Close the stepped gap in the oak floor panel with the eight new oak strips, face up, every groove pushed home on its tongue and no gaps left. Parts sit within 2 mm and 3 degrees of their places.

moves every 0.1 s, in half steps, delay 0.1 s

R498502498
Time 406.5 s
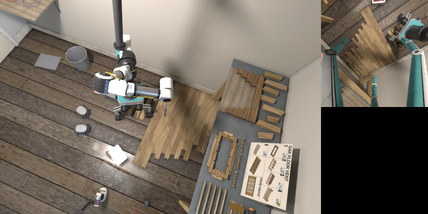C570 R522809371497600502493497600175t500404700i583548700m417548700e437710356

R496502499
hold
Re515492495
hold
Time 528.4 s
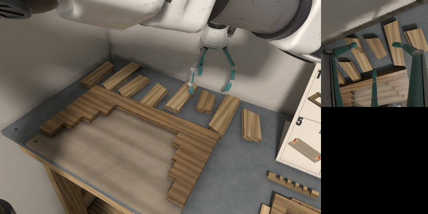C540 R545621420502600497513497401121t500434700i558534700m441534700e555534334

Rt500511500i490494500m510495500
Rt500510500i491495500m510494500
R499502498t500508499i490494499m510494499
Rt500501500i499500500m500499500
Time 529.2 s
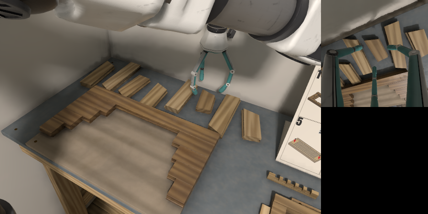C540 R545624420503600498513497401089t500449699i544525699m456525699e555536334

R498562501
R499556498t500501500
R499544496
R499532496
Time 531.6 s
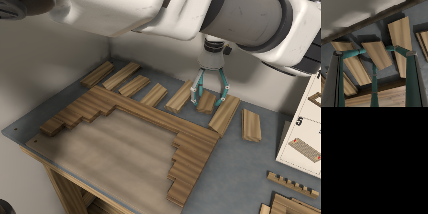C540 R545638420503600498513497401064t500466700i540523701m470518700e552541336

R498500501t500497500i491495499m498500500
Rt500499500i497498500m499500500
Ri501500500
R497502499i502501500m501502500
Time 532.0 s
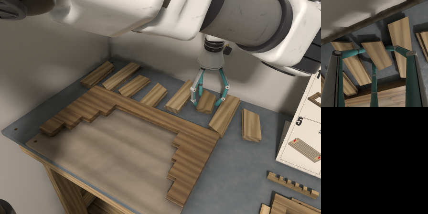C540 R545638420503600497513497401066t500464700i540524701m468517700e552541336

Rt500499500i502501500m499502500
Rt500498500i502501500m498502500
Rt500493500i504503500m494504500
Rt500487500i509505499m490506500
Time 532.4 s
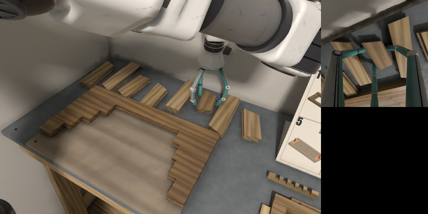C540 R545638420503600498513497401071t500463700i542525701m467519700e552542336

Rt500488500i511506498m491505500
Rm494503500
Rt500504500i501500499m505497500
Rt500512500i482490500m510494500
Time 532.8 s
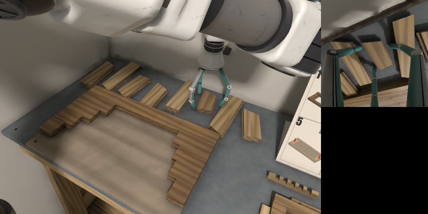C540 R545638420503600498513497401094t500450700i552530699m457525700e552542336

Rt500511500i487492502
Ri482489498
Rt500502500i482489497
Rt500503499m503499499
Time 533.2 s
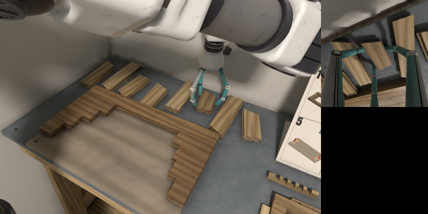C540 R545638420503600498513497401069t500460700i538522700m465518700e552542336

Rt500505499m506501499
Rt500508499i485491498m509503499
Rt500509499m511505499
Rt500510499m513506499
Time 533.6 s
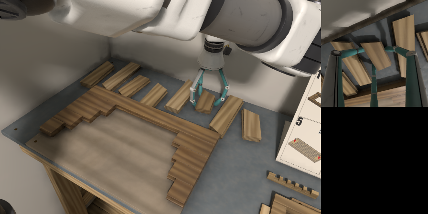C540 R545638420503600498513497401068t500462699i537522700m465519699e552542336

Rm514504499
hold
hold
R499480498
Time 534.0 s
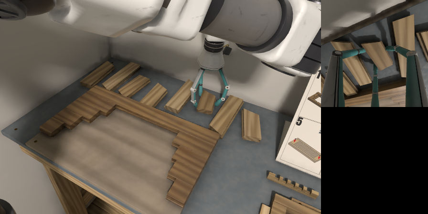C540 R545638420503600498513497401067t500465699i539523701m469523700e552542336

R496454495500502500500
R479420490500514500500
R457404482500530500500
R435424473500548500500
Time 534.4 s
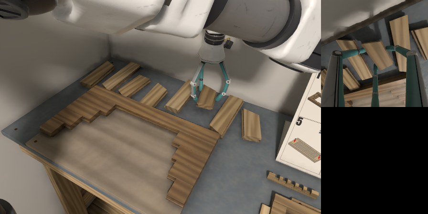C540 R543630419503600498509497400067t500465699i540523701m469523700e553539335

R421460463500562500500
R413492459498570501500
R413502459498574501500
R412502462498574501500
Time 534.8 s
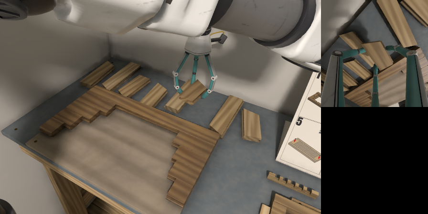C540 R530623413502600497473498404067t500465699i540523701m469523700e556536331

R411504460500574500500
R410504458500574500500
R410504458500574500500
R410506458498574501500
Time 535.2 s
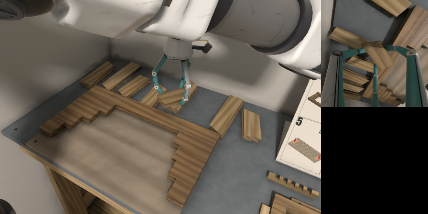C540 R514623406501600497435498424067t500465699i540523701m469523700e556539330

R411506460498574501500
R410506458498574501500
R410504458498574501500
R405504456498574501500
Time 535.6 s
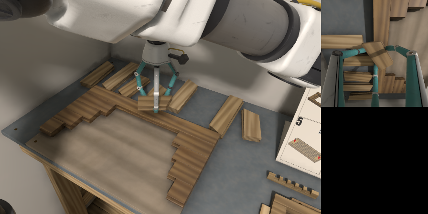C540 R498624400499600497409498459067t500465699i540523701m469523700e553543331

R403506455500572500500
R404510458500558500500
R412514464500542500500e476520522
R433518473e482512519
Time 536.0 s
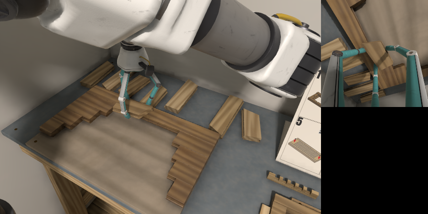C540 R481625393497600497400497497067t500465699i540523701m469523700e549550333

R455518482500510500500
R477514489
hold
hold
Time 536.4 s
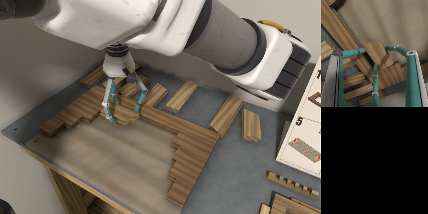C540 R474627390497600498400498504067t500465699i540523701m469523700e545553336

hold
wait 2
R500510500500502500500
R500520500
R497534499
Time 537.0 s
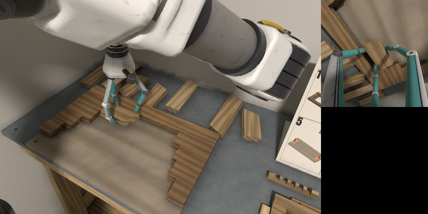C540 R474628390497600497400497504067t500465699i540523701m469523700e545554335

R496542499
R496538499
R495528504
R493516505
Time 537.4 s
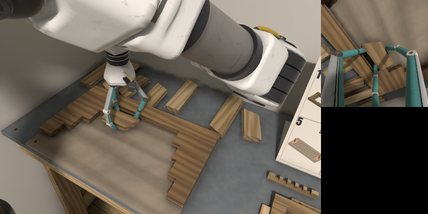C540 R474634390497600497400497504067t500465699i540523701m469523700e544556335

R491508505
R492504503
hold
hold
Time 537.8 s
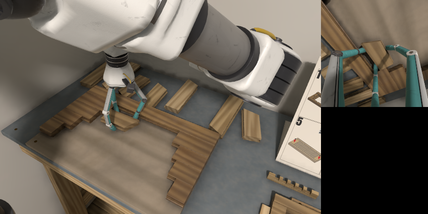C540 R473636391497600497400497504066t500465699i541522701m471522700e543557335

R496502499t500490500i500502498m491505500
Rt500484500i500504497m485509500
Rt500482500i499504497m484510500
Rt500494500m492505500
R498502501t500504500i500499501m495503500
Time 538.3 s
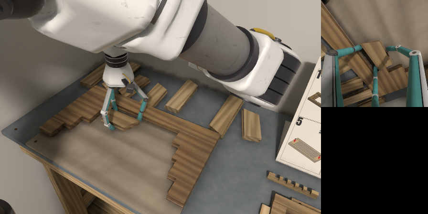C540 R473636391497600497400497504086t500447699i540526697m460527700e542557335

Rt500508500i501498502m499502500
Rt500506500m501501500
Ri500499501m504500500
Rm505499500
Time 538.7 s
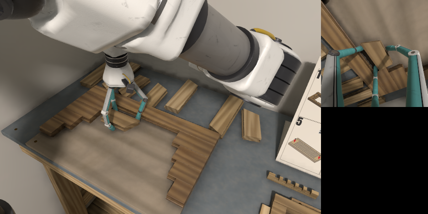C540 R473636391497600498400497504081t500455699i541524699m461527700e542557335

Rm506499500
Rm502499500
Rm500499500
Rm497499500
R497500499502500499500m495499500
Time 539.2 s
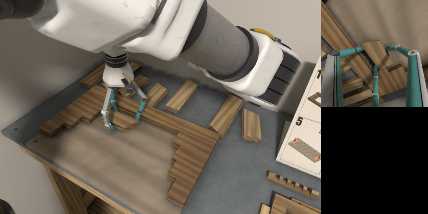C540 R473636391497600497400497504078t500456699i541524700m465526700e542557336

R496494495514500493500m495500500
R495488491526500484500m499501500
R494484489537498478500m502501500
R493484492539498477500
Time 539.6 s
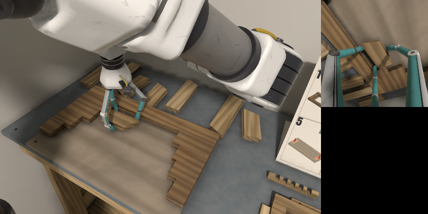C540 R473635391502600506400502504080t500456699i541524700m461526700e543557335

R497488503530500483500
R504494516517500489500
R510498526i499499500
R512500532504500499500
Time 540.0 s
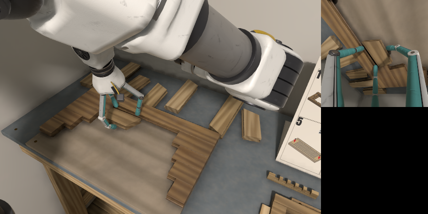C540 R474632393511597522401511505079t500456699i541524700m462526700e543557334

R511500530
R508500523
R505500513
R501500508i495498500
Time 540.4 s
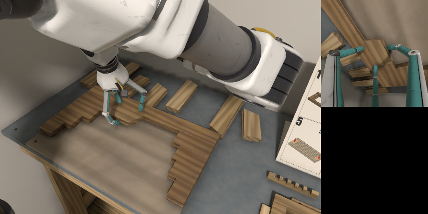C540 R476632398512597523401511505082t500456699i545525700m462526700e543557335

Ri490495499
Ri485493499
Ri481491498
R499502503t500495500i497499500m495498500
R494500494t500494500i499500500m494499500
R488492483
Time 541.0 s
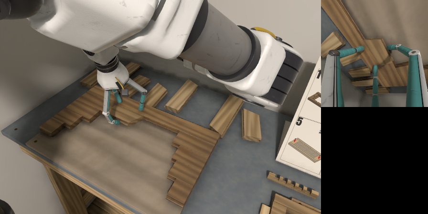C540 R476632398511597523401511505083t500454699i544525699m461525700e543557335

R488472479i497499500
R491450486497496499500e515466518
R497440520490478497500i500499500
R499444551483458495500i501500500
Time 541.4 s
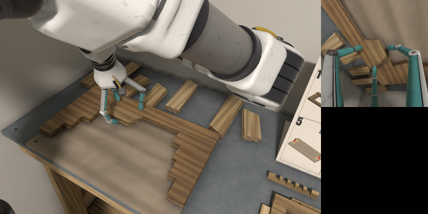C540 R474628396511597524401511504088t500450699i543525699m457525700e544556335

R501464568476438494500
R501480568476430494500
R502494565477426496500
R504498564480426497500
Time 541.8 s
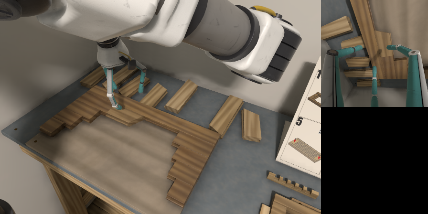C540 R475621404509598515405513473088t500450699i544525699m456525700e543550343

R503502567480424499500
R500502570481424501500
R501504572482424502500
R503504571484424504500
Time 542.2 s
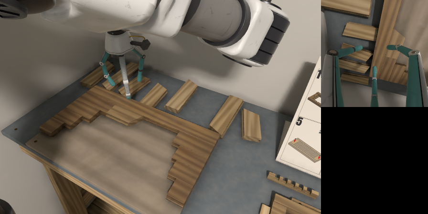C540 R476620414505600506426508433088t500450699i544525699m456525700e539546351

R503504571487422505500
R500504570489424504500
R499508575492432503500
R499514579498444501500
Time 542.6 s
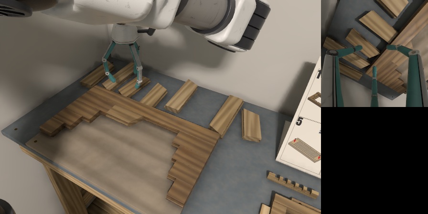C540 R477621426502600498463498407088t500450699i544525699m456525700e533543359

R501518566500464500500
R498520548502482499500
R500514523
R500508511
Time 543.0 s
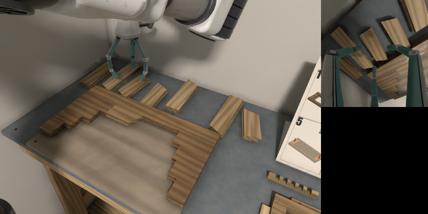C540 R477623438502600496488496401088t500450699i544525699m456525700e525542366

hold
hold
hold
R497524499
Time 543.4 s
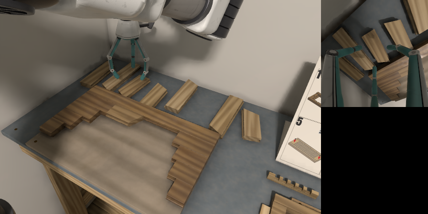C540 R478624440502600497488497401088t500450699i544525699m456525700e524542366

R499546498
R499564498
R499564498
R497554499
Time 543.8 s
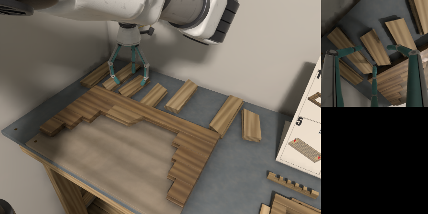C540 R478631439502600496488497401088t500450699i544525699m456525700e523545366

R497540499
R497528499
R496518501
hold
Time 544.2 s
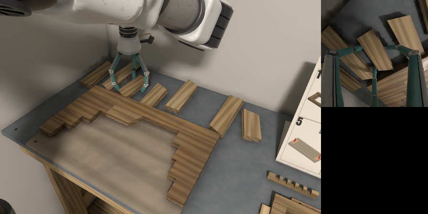C540 R478638439502600496488497401088t500450699i544525699m456525700e521548366

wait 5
R498504501
hold
Rm499499500
hold
hold
R498502501
Ri499500500
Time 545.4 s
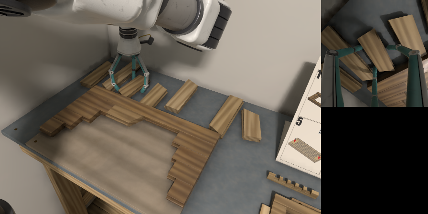C540 R478639440502600497488497401088t500450699i544525699m457526699e520548366

R500500500
Rm499499500
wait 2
R497500499
Rm500501500
R497498499
hold
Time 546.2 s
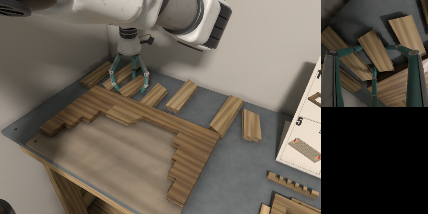C540 R478639440502600497488497401088t500450699i543525699m456525700e520548366

hold
hold
Rt500512500i489494500m511494500
Ri488493502
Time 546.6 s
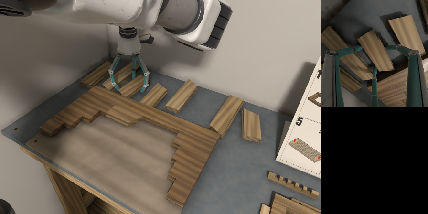C540 R478638440502600497488497401087t500450700i543525699m456525700e520548366

Ri482489497
Rt500506500i482489497m506497500
Rt500508499m509497499
Rt500512499m513499499
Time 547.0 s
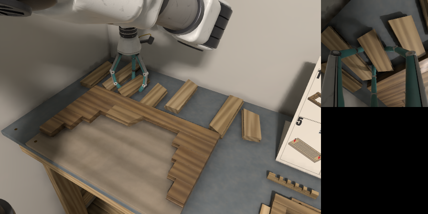C540 R478638440502600497488497401069t500459700i535521700m463518700e520548366

Rt500514498m515500498
Rt500513498m517502497
Rt500510498m517504497
hold
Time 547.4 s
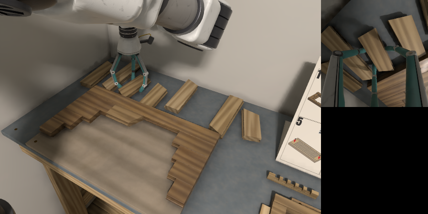C540 R478638440502600497488497401064t500467699i539523701m468519699e520548366

hold
R499480503
R501456502500504500500
R507422491500514500500
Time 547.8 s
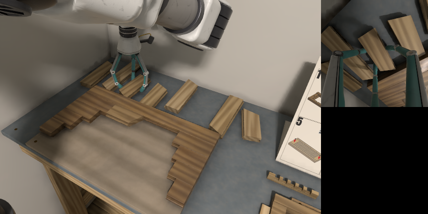C540 R478637440502600497488497401064t500468699i541523701m470521699e520548366

R517408470500530500500
R528426441500548500500
R532460418500560500500
R533492403500568500500
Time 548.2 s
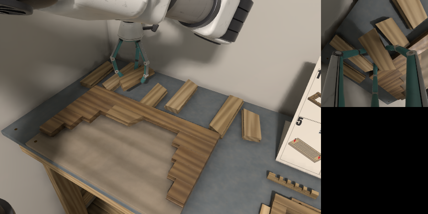C540 R481623434502600497469498405064t500468699i541522701m470521699e528543363

R531502399500572500500
R531506399498572501500
R531508399498572501500
R530508402498572501500
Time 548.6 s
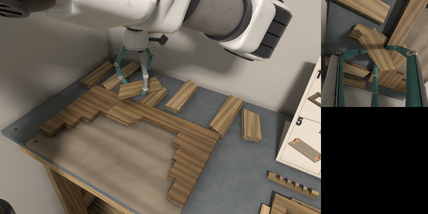C540 R486623417500600497433498426064t500468699i541522701m470521699e540544351

R528506402498574501500
R526504403498574501500
R528504401498572501500
R529504398497572499500
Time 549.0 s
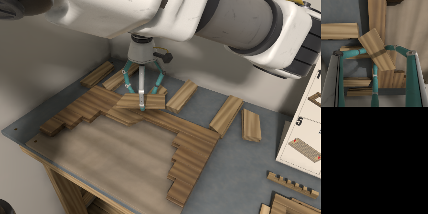C540 R490624401498600497408497461064t500468699i541523701m470521699e549544338

R531504399498568501500
R529508404498556501500
R525510416498540501500
R517516436
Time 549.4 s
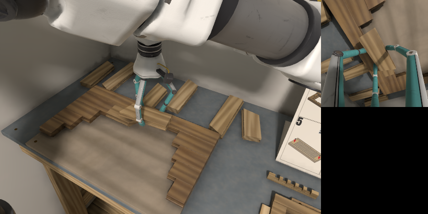C540 R495625384497600498400497497064t500468699i541522701m470521699e557541324

R510518458
R505516479
hold
hold
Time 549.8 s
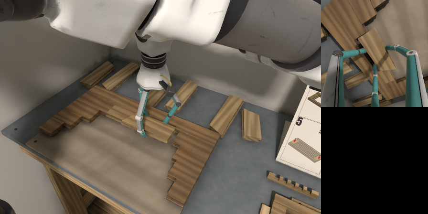C540 R497627377497600498400497503064t500468699i541522701m470521699e560539317

hold
R496510499500502500500
R496522499
R497536499
R498540501
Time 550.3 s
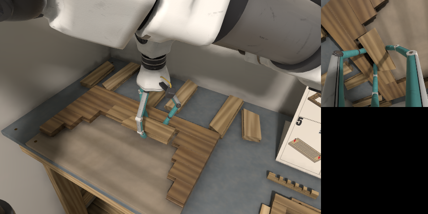C540 R497629377497600497400497504064t500468699i541522701m470521699e560539317

R500536500
R500524500
R503514497
R507506495
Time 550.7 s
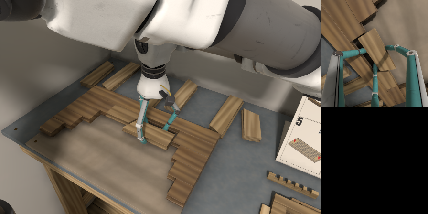C540 R497635377497600497400497504064t500468699i541522701m470521699e559542317

hold
hold
hold
Rt500488500i500501498m491505500
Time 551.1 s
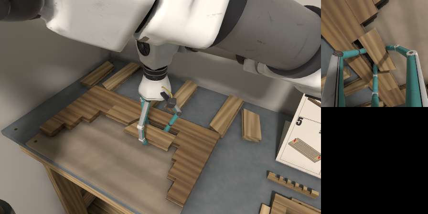C540 R498635377497600497400497504064t500468699i541523701m470521699e559541316

Rt500483501i500501497m485509500
Rt500482501i501502497m484510500
R500502500t500490500i501501498
Rt500502500i500500501m502498500
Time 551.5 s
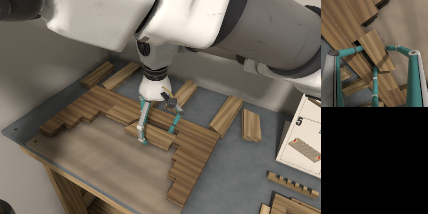C540 R498635377497600497400497504086t500451700i541524698m457529699e559541316

Ri499499502m505495501
Rm505494501
hold
Rm501498500
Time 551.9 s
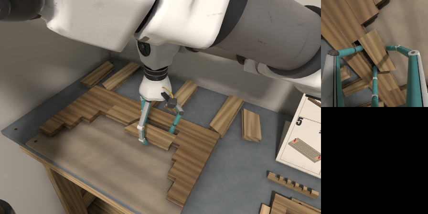C540 R499636377497600497400497504083t500453700i541524699m459526700e559541316

hold
hold
R494494494514500491500
R492488490528500483500i499498501
R491484486539500477500
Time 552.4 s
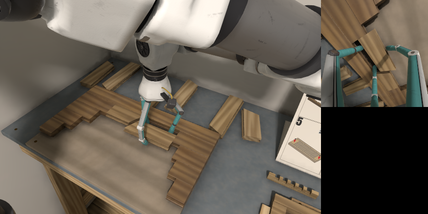C540 R499635377499600501400499504081t500453700i541524699m460524700e559541316

R492484490539500477500i500499500
R498488501530500483500
R507492512517500489500i500501499
R515496522
